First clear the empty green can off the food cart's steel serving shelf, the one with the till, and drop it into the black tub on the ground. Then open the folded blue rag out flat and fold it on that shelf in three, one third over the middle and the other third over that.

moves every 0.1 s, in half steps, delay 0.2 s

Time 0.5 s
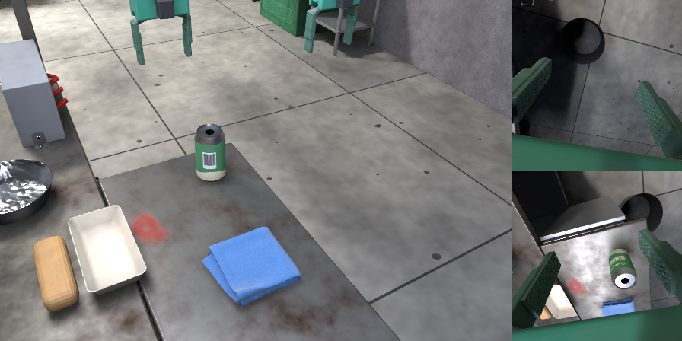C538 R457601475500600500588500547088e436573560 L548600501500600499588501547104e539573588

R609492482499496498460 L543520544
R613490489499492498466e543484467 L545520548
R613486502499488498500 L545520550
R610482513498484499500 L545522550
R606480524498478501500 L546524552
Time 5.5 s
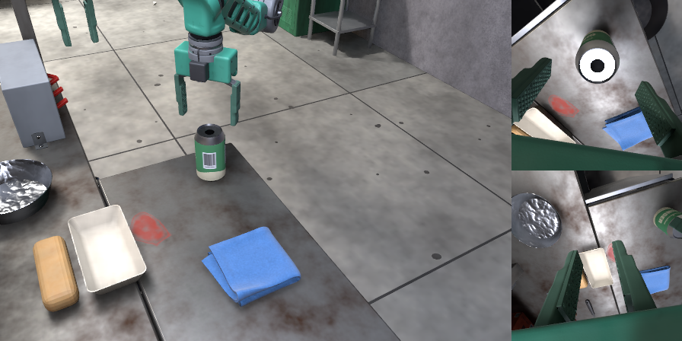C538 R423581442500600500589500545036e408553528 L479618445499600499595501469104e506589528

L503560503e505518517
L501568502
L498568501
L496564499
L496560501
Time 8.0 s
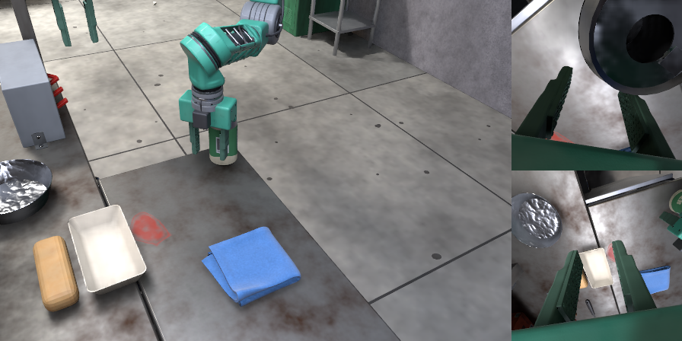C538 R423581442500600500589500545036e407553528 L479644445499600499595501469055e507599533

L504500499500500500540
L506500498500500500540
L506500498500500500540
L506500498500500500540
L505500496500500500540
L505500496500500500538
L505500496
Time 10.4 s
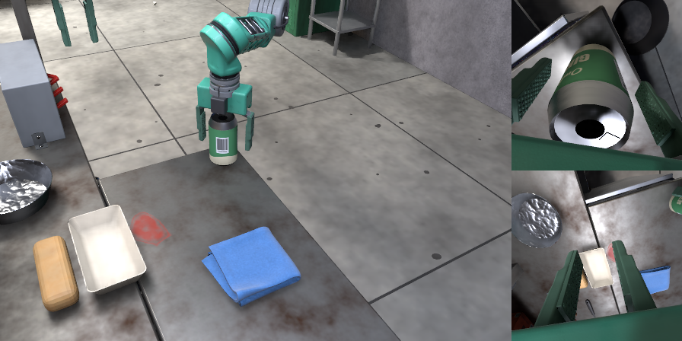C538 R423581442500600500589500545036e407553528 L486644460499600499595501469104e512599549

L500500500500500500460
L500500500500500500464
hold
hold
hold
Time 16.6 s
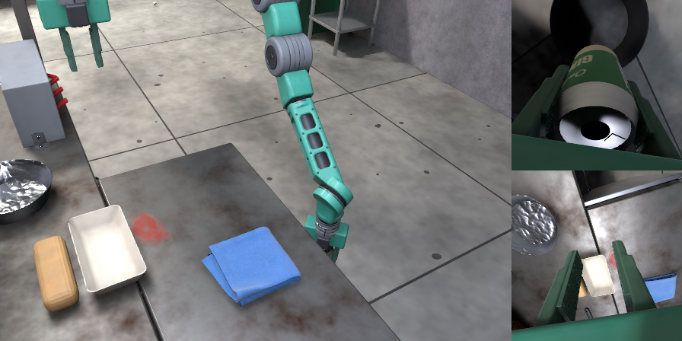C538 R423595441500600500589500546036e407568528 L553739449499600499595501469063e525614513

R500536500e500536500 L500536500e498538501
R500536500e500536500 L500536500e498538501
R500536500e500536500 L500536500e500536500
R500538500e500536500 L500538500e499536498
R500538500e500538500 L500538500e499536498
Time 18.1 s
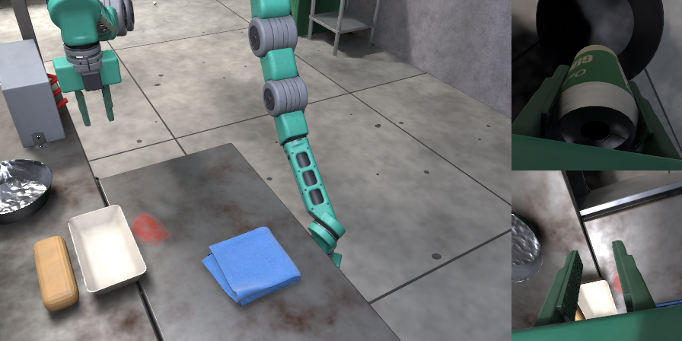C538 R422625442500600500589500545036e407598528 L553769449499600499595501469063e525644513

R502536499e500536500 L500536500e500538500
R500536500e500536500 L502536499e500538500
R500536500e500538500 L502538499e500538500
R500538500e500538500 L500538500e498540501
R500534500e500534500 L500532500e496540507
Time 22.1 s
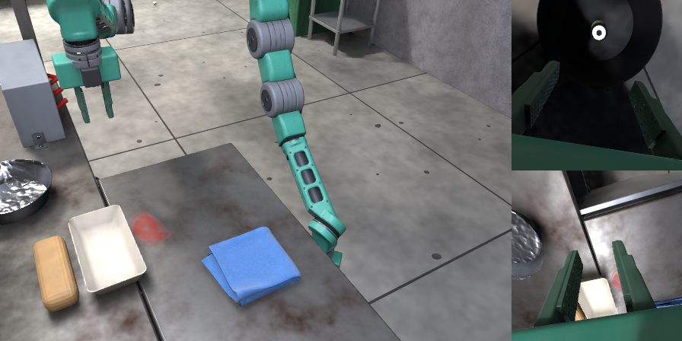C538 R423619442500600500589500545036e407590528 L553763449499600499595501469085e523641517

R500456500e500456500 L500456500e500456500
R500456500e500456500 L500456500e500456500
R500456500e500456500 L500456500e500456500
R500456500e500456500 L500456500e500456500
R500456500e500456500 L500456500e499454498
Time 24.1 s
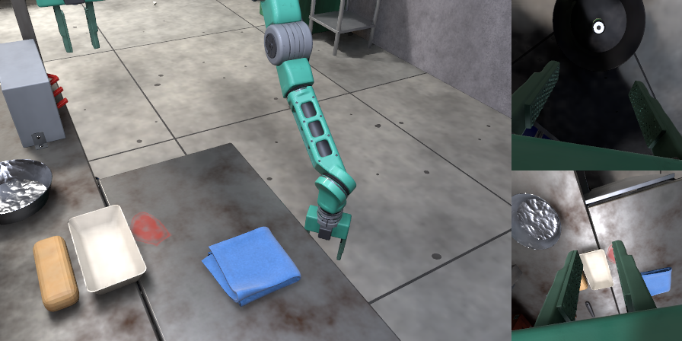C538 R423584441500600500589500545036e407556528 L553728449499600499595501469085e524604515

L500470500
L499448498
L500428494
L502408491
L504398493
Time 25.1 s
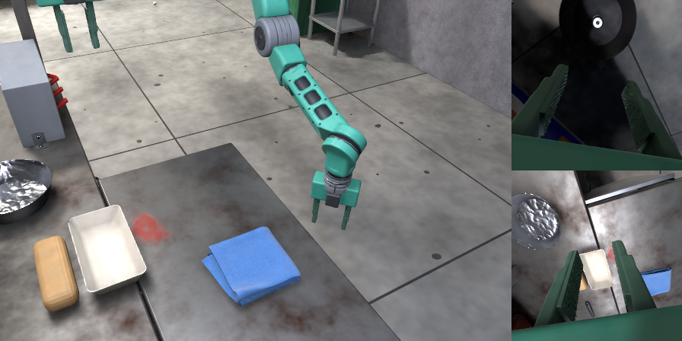C538 R423584441500600500589500545036e407556528 L553692447499600499595500469065e517605531

L497392490
L499394490
L501394487
L496398485
L485400477
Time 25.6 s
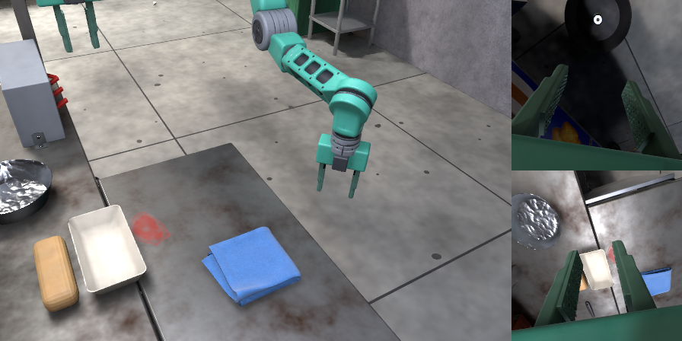C538 R423584441500600500589500545036e407556528 L553664445499600499595500469065e516601532

L470406461
L460418445
L450438433
L442456427
L437474424
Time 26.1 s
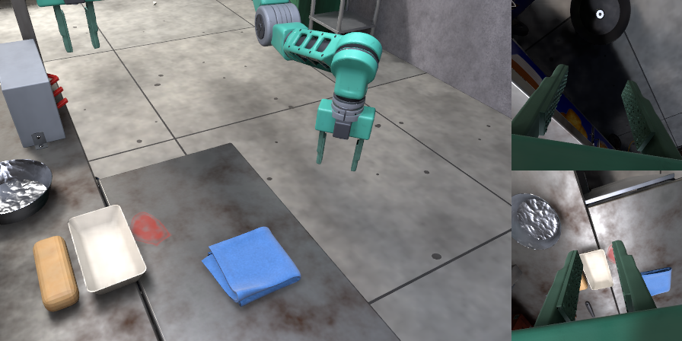C538 R423584441500600500589500545036e407556528 L546639435499600499595500469065e518595522

L438486420500502500500e494472435
L437496418500510500500
L435500416498518501500
L440504421498526501500
L449508429498534501500
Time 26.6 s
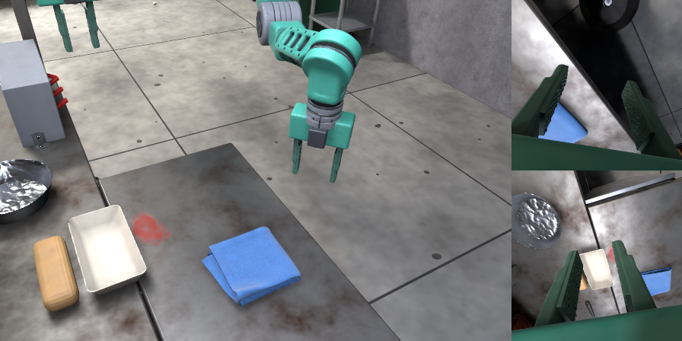C538 R423584441500600500589500545036e407556528 L530635414499600500593501464065e516588504

L458512439498536501500
L466514447498536501500
L470516452498538501500
L471516454498538501500
L472516454500538500500
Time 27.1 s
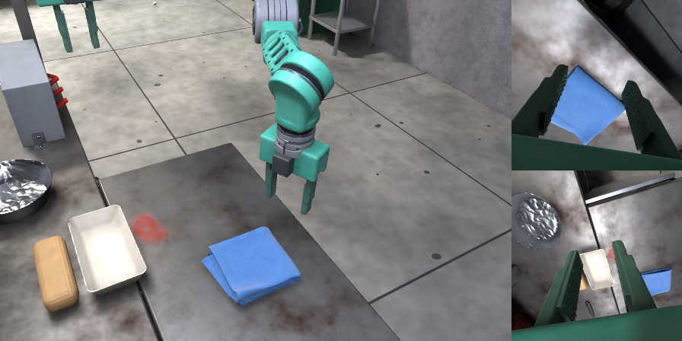C538 R423584441500600500589500545036e407556528 L517637398499600500578501438065e513581490

L474512453499536498500
L475510457498534499500
L478510465498530501500
L485510477498522501500
L491504484498514501500
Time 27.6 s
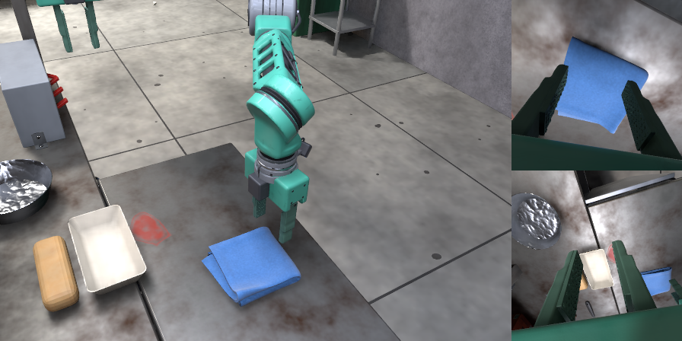C538 R423584441500600500589500545036e407556528 L510641386500600501554501416065e510571478

L496504493
L499502498500502500500
L500500500
hold
L500502500
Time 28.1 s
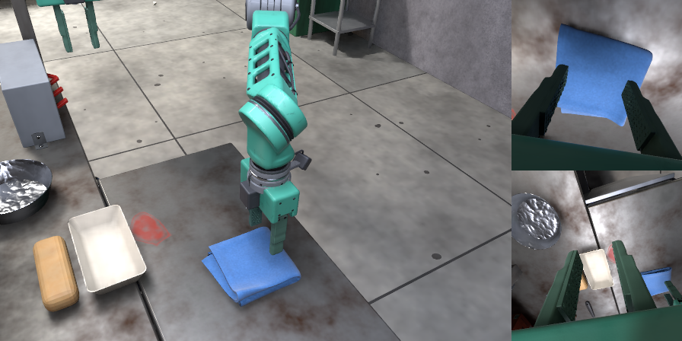C538 R423584441500600500589500545036e407556528 L509642383500600501546501411065e510569476

L500512500
L500524500
L502536499
L502542501
L501540502
L499530502
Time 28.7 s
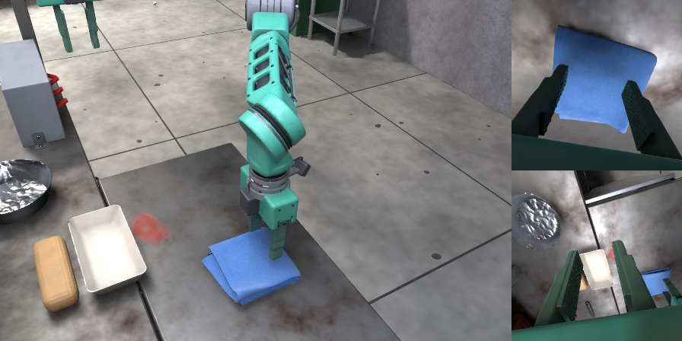C538 R423584441500600500589500545036e407556528 L509648383500600501546501411065e510569476

L493520506
L490514515
L487510527
L485508535
L482508540
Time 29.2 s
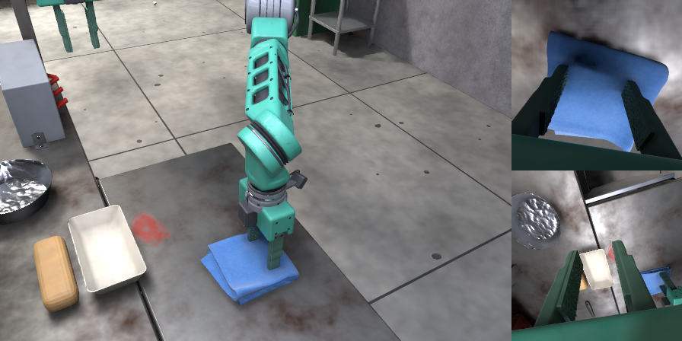C538 R423584441500600500589500545036e407556528 L507653385500600500546500411065e509574479

L482508538
L484506533
L487506527
L492506517
hold
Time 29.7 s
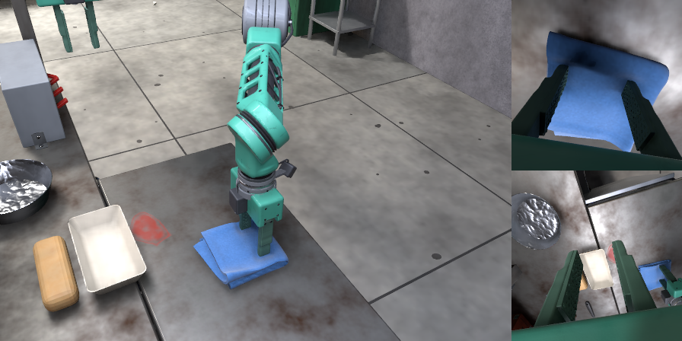C538 R423584441500600500589500545036e407556528 L503653393500600500546500411065e508582488

hold
hold
R499502502 L494506514
R499504502 L487506527
R499508504 L479508545
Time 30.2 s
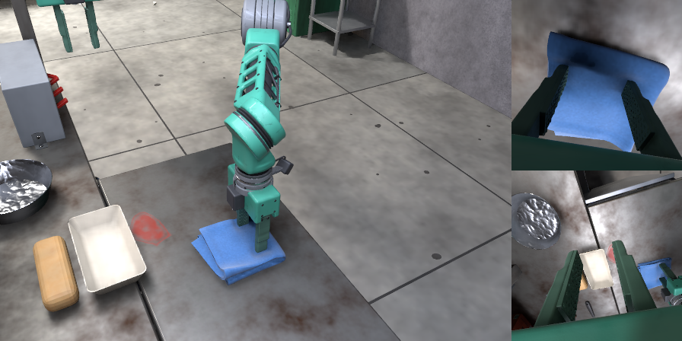C538 R423584441500600500589500545036e407556528 L502653395500600500546500411065e507583489

R500512506 L474508555
R498518509 L469508561
R496524509 L469508561
R494528508 L469506561
R495532512 L468506563
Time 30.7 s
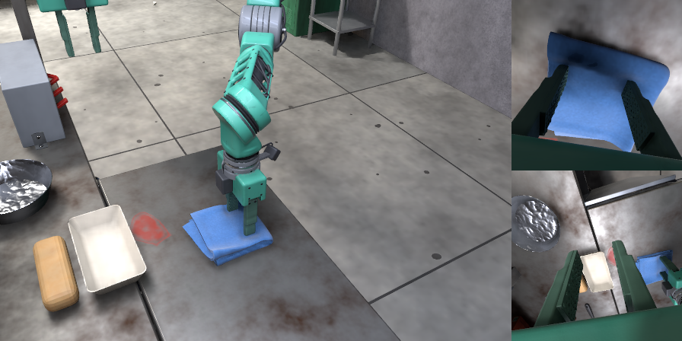C538 R422588443500600500589500545036e407559530 L496654407500600499546500411065e506591501

R496534514 L468506563
R496538516 L468506563
R494540516 L468506563
R494542516 L468506565
R494542516 L470506564
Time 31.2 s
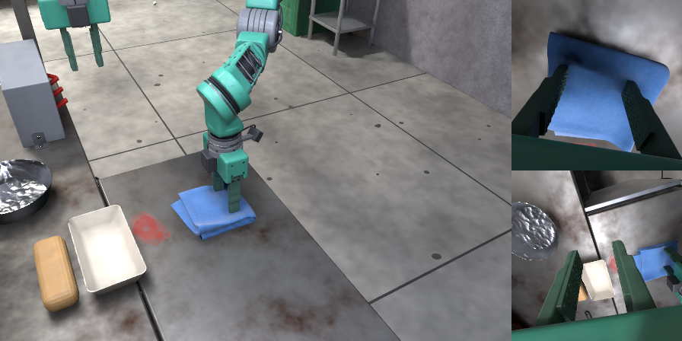C538 R421597446500600500589500545036e406567533 L488653423500600499546500411065e505597515

R494542516500498500500 L471506560
R496540514 L476506548
R496538514 L484504533
R496538514 L493494519
R494538516 L496482507
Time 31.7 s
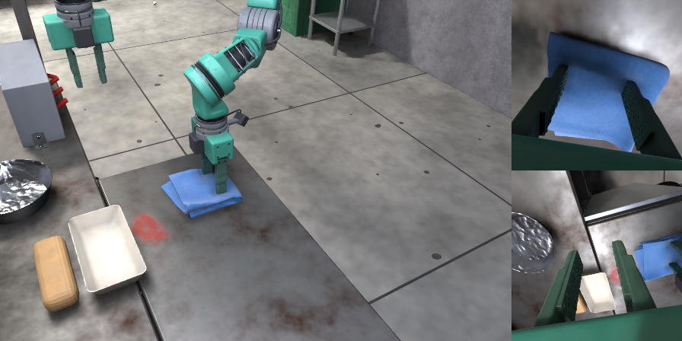C538 R420608450500600500589500546036e405576538 L481653435500600500546500411065e506600526

R496536514 L492464500
R497534511 L481450497
R496530509 L454450492
R496526509 L431456490
R495520505 L420464489
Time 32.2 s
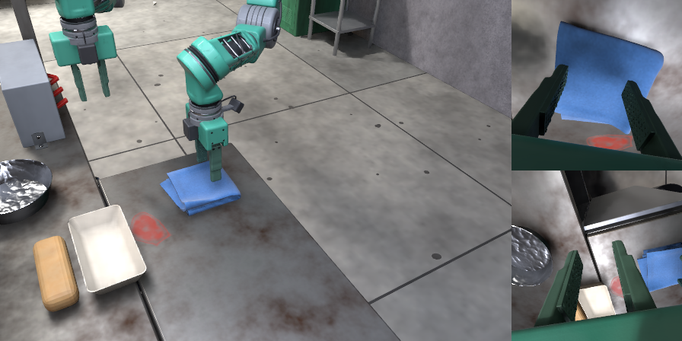C538 R419617454500600500589500546036e404583543 L476644436500600500546500411065e504597524

R497516505 L426470489
R501512504 L446480494
R502506501 L466488499
L485494500
hold
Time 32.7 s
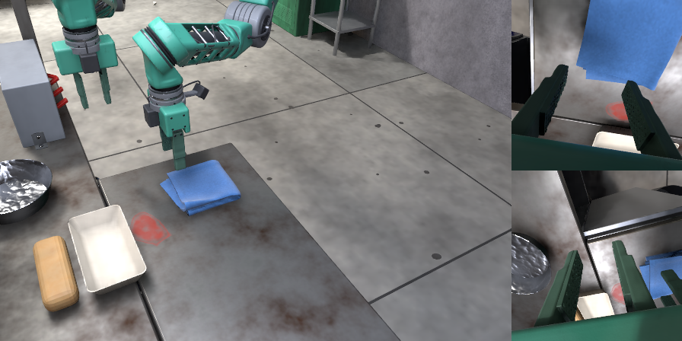C538 R418621455500600500589500546036e404585544 L460637434500600500546500411065e498594517

L500500500
hold
L501502502500500500471
L502512506496500499500
L502524514493500498500
L504544528488500493500
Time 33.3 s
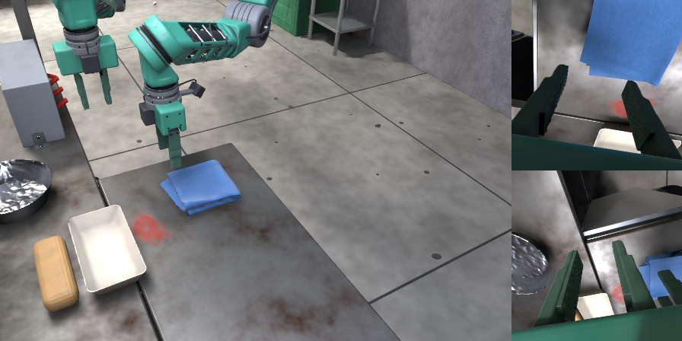C538 R418621455500600500589500546036e404585544 L459637434500600499546499411065e498594518

L506558536483500492500
L505562532488500493500
L501552518493500496500
R499500498 L497540503495500497500
L498532501
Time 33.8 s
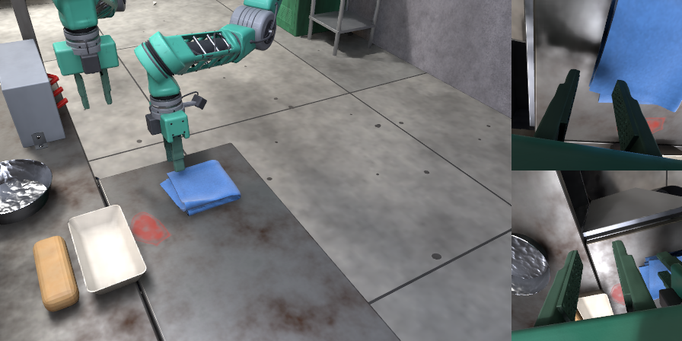C538 R418621455500600500589500546036e404585544 L460651441505599489546488412036e502601529

L500520500
L500506500
hold
hold
L500504500500500500464
L500508500
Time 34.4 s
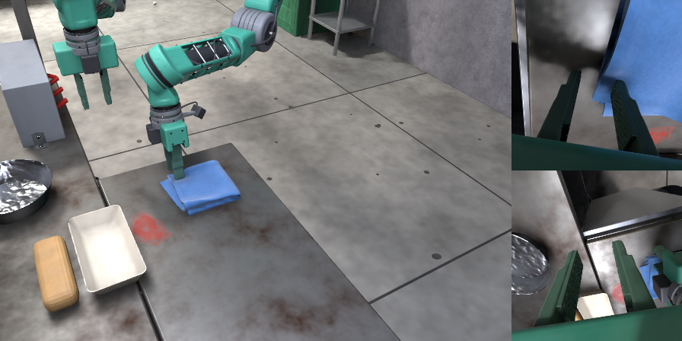C538 R418621455500600500589500546036e404585544 L460655441506599488546486412036e502602530

L500508500
L500508500
hold
hold
hold
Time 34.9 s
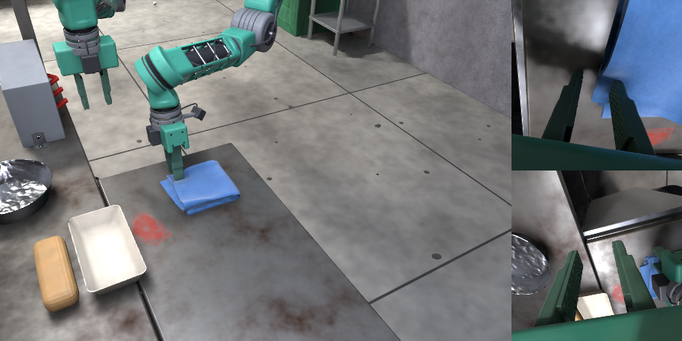C538 R418621455500600500589500546036e404585544 L460656441506599487546486412024e502602530

hold
hold
hold
hold
R504502501 L502490499
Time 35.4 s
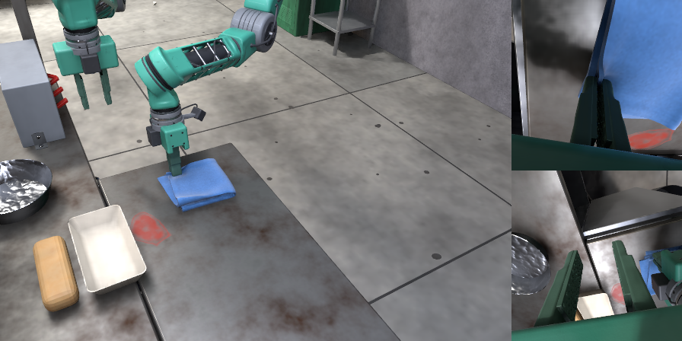C538 R418621455500600500589500546036e404585544 L460657441506599488546486412004e502602530

R510504499 L507476496
R522508496 L516458491
R531514493 L527446484502500501500
R543518492 L542446474505500503500
R551520490 L557452465507500502500
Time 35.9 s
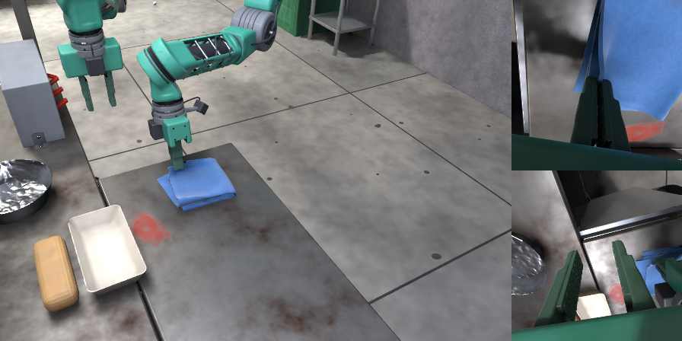C538 R422623454500600500589500546036e405586543 L463649439506599488546487412003e503601529

R557524490 L564458463507500502500
R560526492 L564462463507500504500
R559526494 L563468466507500504500
R554524493 L563468464507500504500
R546520495 L561468464507500502500
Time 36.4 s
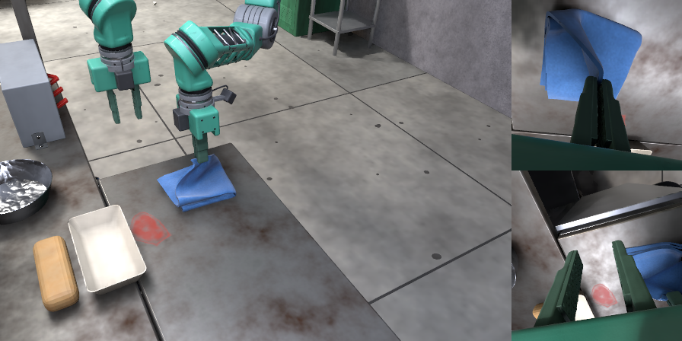C538 R437629452500600500589500546036e411587540 L479638430502600495546494411003e504596521

R536516496 L559468465507500502500
R524512497 L545474475505500503500
R516508498 L531484483504500501500
L514492492
hold
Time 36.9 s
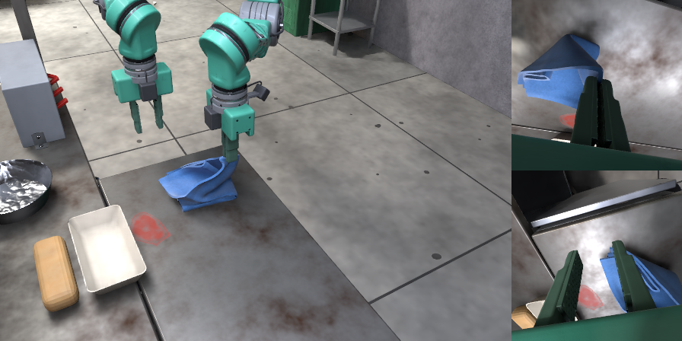C538 R446633451500600500589500546036e414587538 L493631422500600500546500411003e506591512

hold
hold
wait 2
R505506495501502498500
R511514489501506496500
R523526477502512493500 L500500500
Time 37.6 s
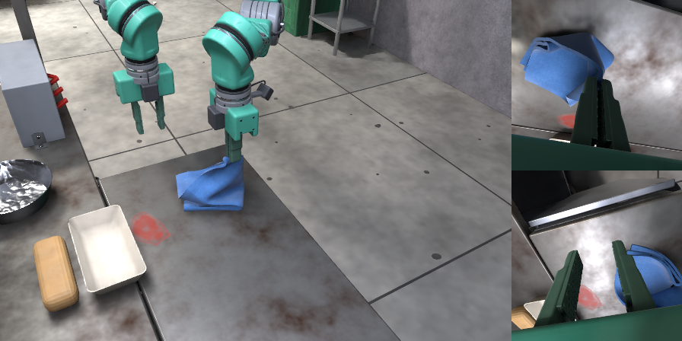C538 R446634450500600500589500546036e414587537 L493630422500600500546500411003e506591512

R532538466504518493500 L500500500501500502500
R541548453504524491500 L500500500
R545554446503528487500
R542554451503526487500
R534548459501520489500
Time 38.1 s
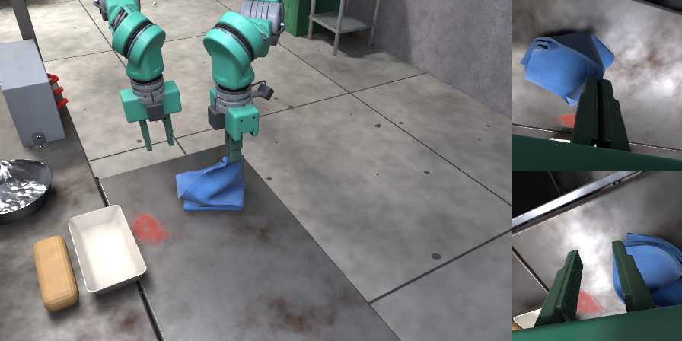C538 R454643442507600503595492532036e418584527 L493630422499600500546500411003e506591512

R523542473500514494500
R511538487499508496500
R505532496
R502524499
R502512499
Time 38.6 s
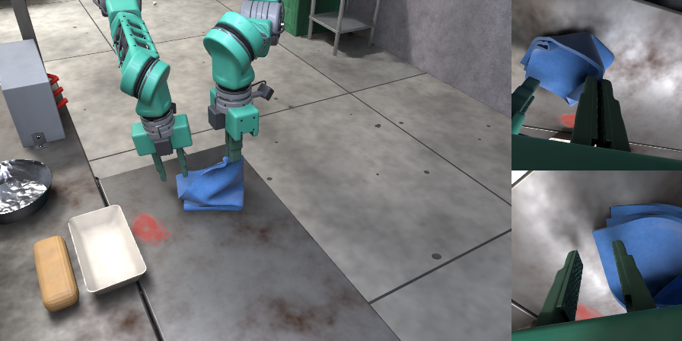C538 R461655434514599503597486518036e420579521 L493630422499600500546501411003e506591512

hold
hold
hold
R500504500500500500464
R500508500
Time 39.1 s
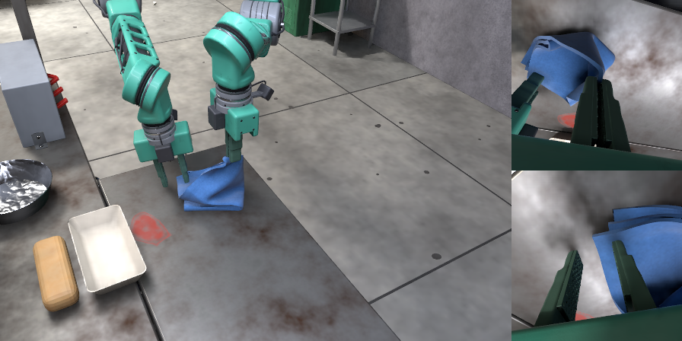C538 R461657434514599502597486518036e420579521 L493630422499600500546501411003e506591512

R500508500
R500508500
hold
hold
hold
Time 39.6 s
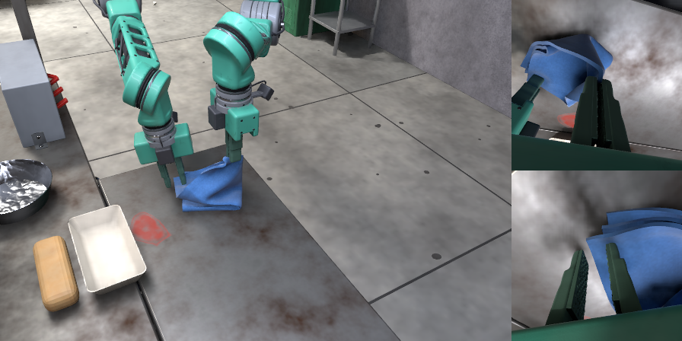C538 R461659434514599502597485518014e420579520 L493630422499600500546501411003e506591512

hold
hold
R500502500
hold
hold
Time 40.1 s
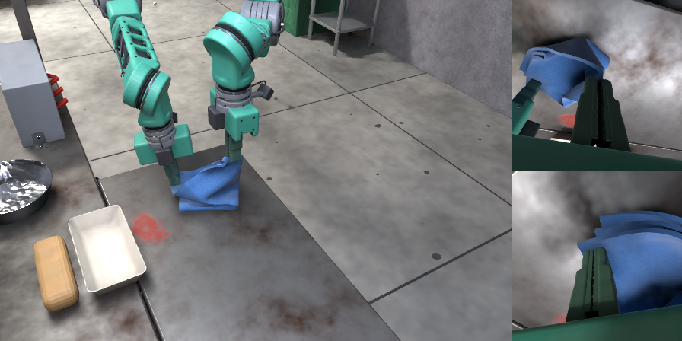C538 R461659434514599502597486518000e420579520 L493630422499600500546501411003e506591512

hold
R500494500500500500540
R500490500
R500486500
R499484502
R496484501
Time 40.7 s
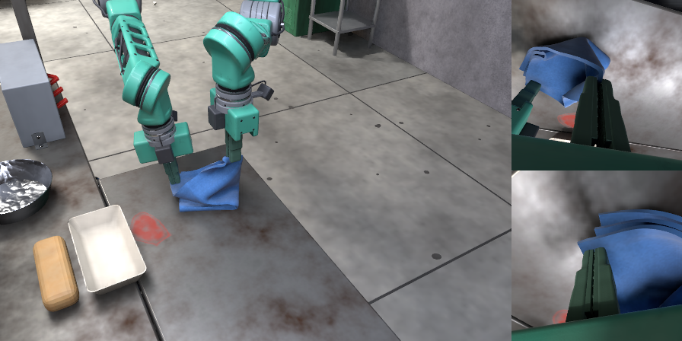C538 R461657434514599502597485518003e420579520 L493630422499600500546501411003e506591512

R492486502
R487482506
R482478511
R484478509
R491484507
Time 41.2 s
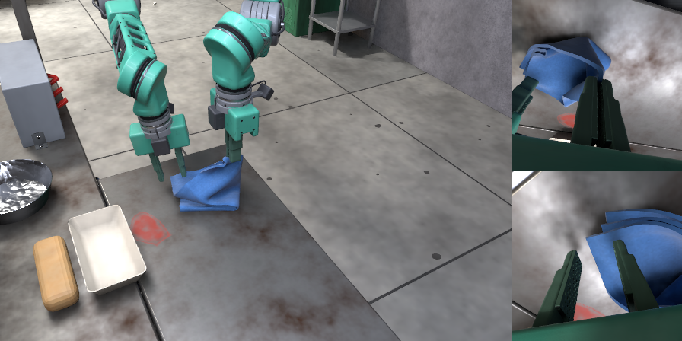C538 R458652436514599502597485518040e418582523 L493630422499600500546501411003e506591512

R497492503
hold
hold
hold
R503504495501498498496
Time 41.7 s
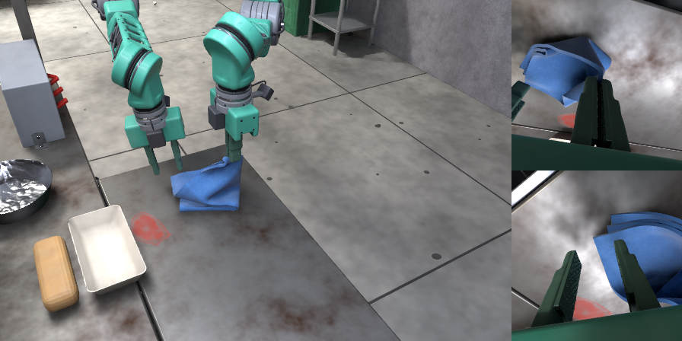C538 R457650437514599502597485518040e417583524 L493630422499600500546501411003e506591512

R506508492502496493500
R507518490502494491500
R509528489502494491506
R507532494500496494500
R501526498
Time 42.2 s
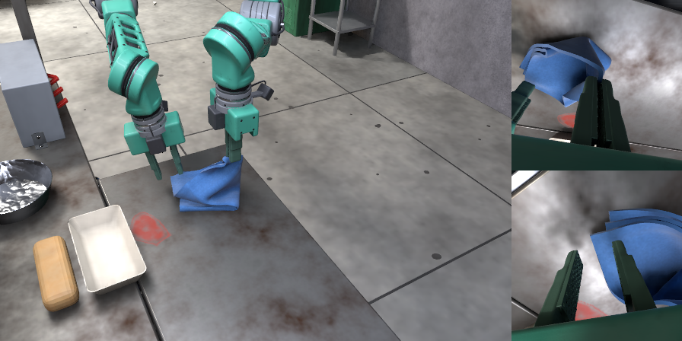C538 R459654435519598505596480522036e417580521 L493630422499600500546501411003e506591512

R499516502
hold
hold
R500502500
hold
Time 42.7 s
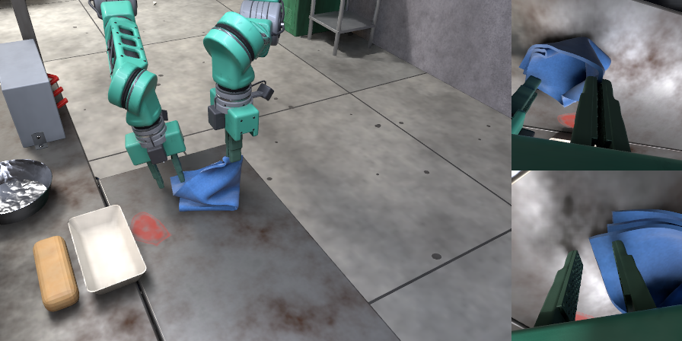C538 R459658434521598505595479522036e417580521 L493630422499600500546501411003e506591512

hold
hold
R500504500500500500464
R500508500
R502510499
R502512501
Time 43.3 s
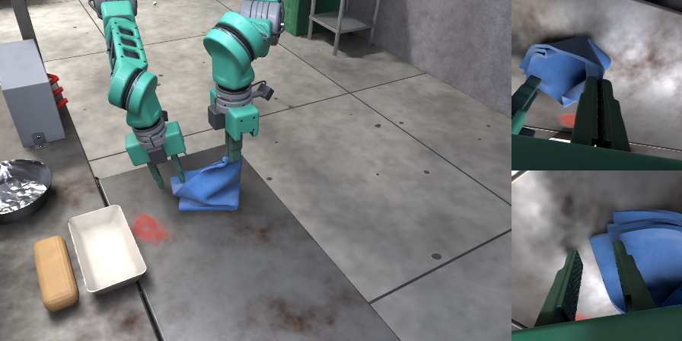C538 R459658434521598505595479522035e417580520 L493630422499600500546501411003e506591512

hold
hold
hold
R498504501
hold
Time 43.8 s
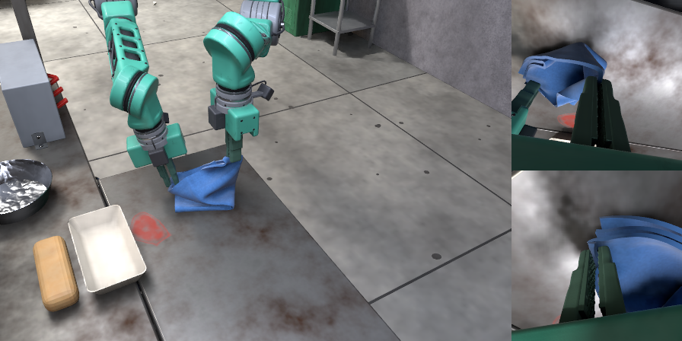C538 R459659434521598505595479522003e418580520 L493630422499600500546501411003e506591512

hold
hold
hold
R499490502 L500496500
R499476504 L502488499
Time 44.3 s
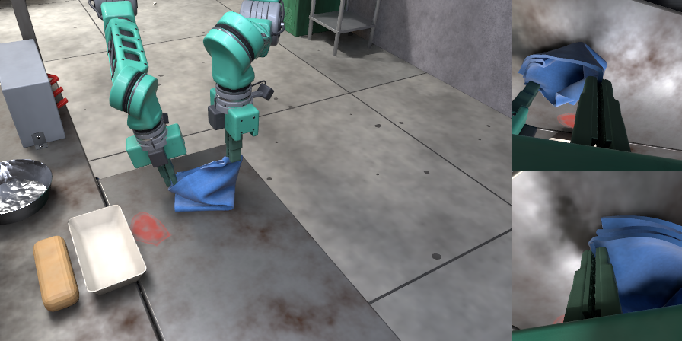C538 R459659434521598505595479522002e417580520 L493630422499600500546501411003e506591512

R500460506501498502500 L504478499
R502446508 L504468501
R508434512499496504500 L506456498
R511426518498492507500 L507450496
R515420523498488509500 L512450490
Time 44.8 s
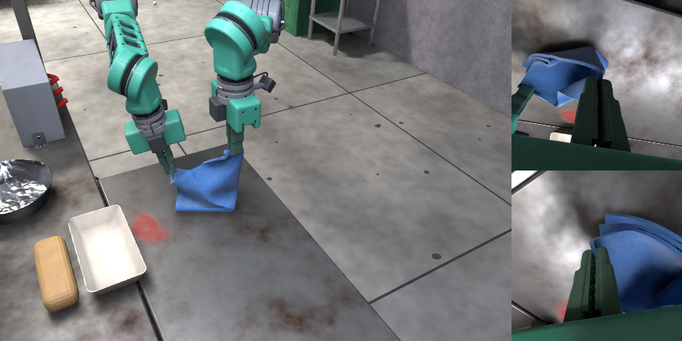C538 R460648436519598504595480524002e417582523 L494623422499600500546501411003e506588511

R516416527497486511500 L513450486
R518416528497486511500e510496507 L514452484e501458483
R519416530497486511500e511500503 L516454483e504452484
R520414528497486511500e513500501 L519456480e504452484
R520416528497486513500e514498498 L519458480e506456484
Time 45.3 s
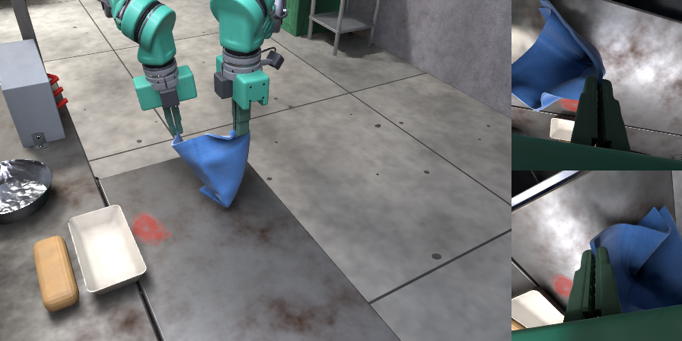C538 R464626443511599502593489535002e421582527 L497610418499600501546501411003e507578506

R518422526499486513500e517494495 L518462483e504460486
R515430525499488511500e515490494 L515468486e505464488
R513448517498492509500e513494496 L509476489e502474491
R508468512500494506500 L507486494
R504486507 L503494497
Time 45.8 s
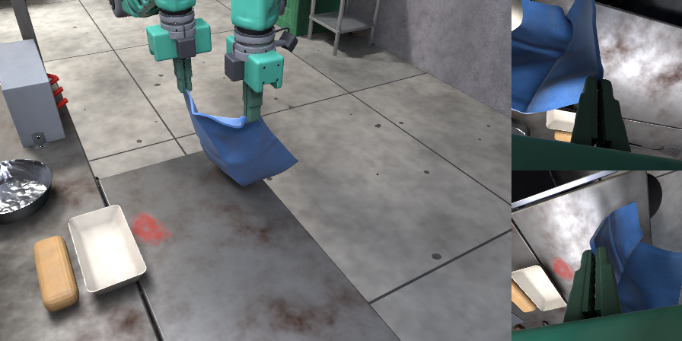C538 R468607450502600499589499545002e426580527 L502601414499600501546501411003e508568502

hold
hold
hold
hold
hold
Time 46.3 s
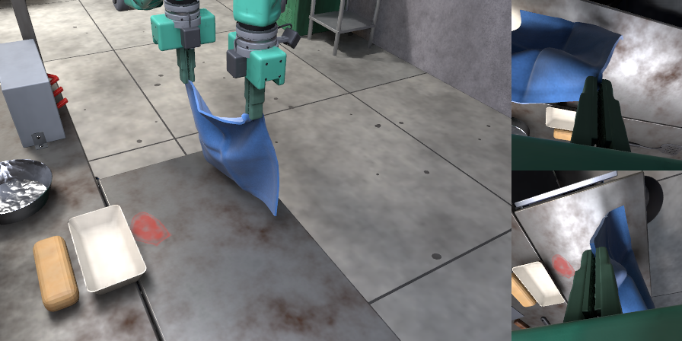C538 R468605451500600500589500546002e427577527 L502600413499600500546501411003e508568502

hold
hold
hold
hold
hold
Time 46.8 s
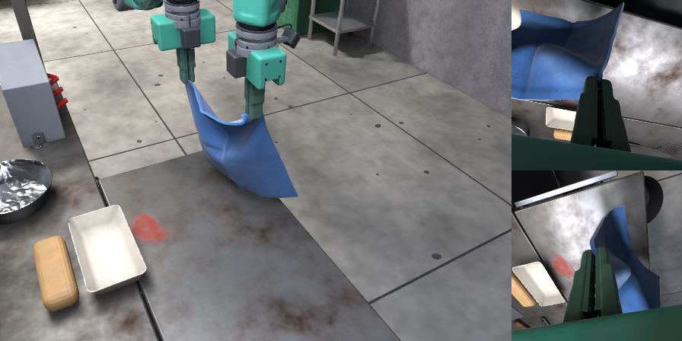C538 R468605451500600500589500546002e427577527 L502600413499600500546501411003e508568502

hold
hold
hold
hold
hold
